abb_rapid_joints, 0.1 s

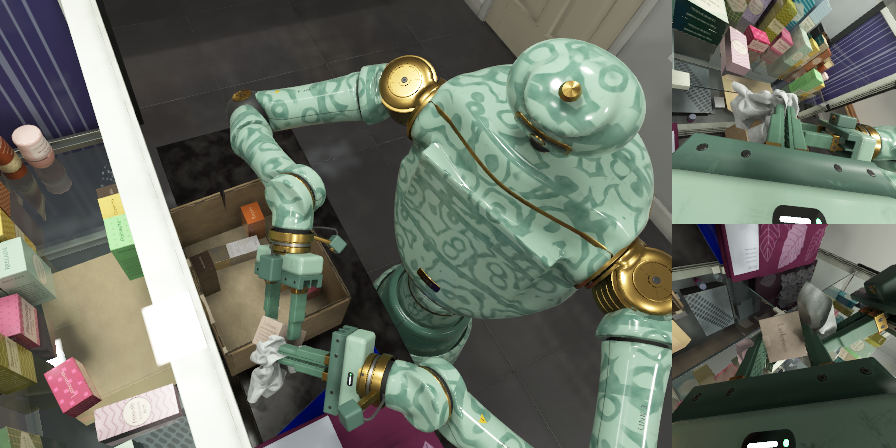R joints 62 46 -53 131 75 -77 101, 475 -77 427, 57 58 -58, -16 77 62, 48. L joints 78 37 -71 116 69 -45 73, 503 -28 467, 45 -81 -37, -58 -58 57, 3. Torso joints 363. Base. Camera 633 102 1171, -40 -31 -86, -74 66 11
T_ROB_R: MoveAbsJ [62.4,45.7,-52.8,130.9,74.7,-77.0,101.1], vmax, fine, tool0;
T_ROB_R: g_MoveTo 48.4;
T_ROB_L: MoveAbsJ [77.9,36.7,-70.6,116.2,69.3,-44.6,73.3], vmax, fine, tool0;
T_ROB_L: g_MoveTo 2.6;
Set_torso [363.5];
Set_base [0.0,0.0,0.0];

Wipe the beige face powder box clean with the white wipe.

T_ROB_R: g_MoveTo 38.6;
T_ROB_L: MoveAbsJ [77.9,36.7,-70.6,116.3,69.3,-44.6,73.4], vmax, fine, tool0;
T_ROB_L: g_MoveTo 5.3;
